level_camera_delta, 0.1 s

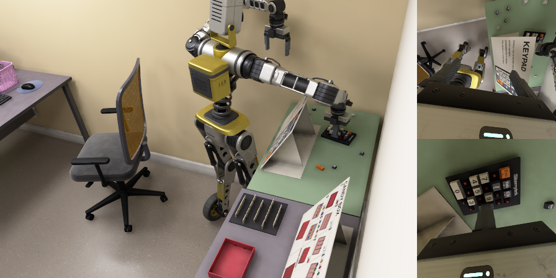R 489 1156 1446, 0 100 0, 77 0 -64, 0. L 235 775 1642, 0 100 0, 67 0 -75, 110. Base. Camera 1197, -8 61 79, 99 12 0

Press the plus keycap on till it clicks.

R491482486500515500530 L501500500500500500500 B500500500
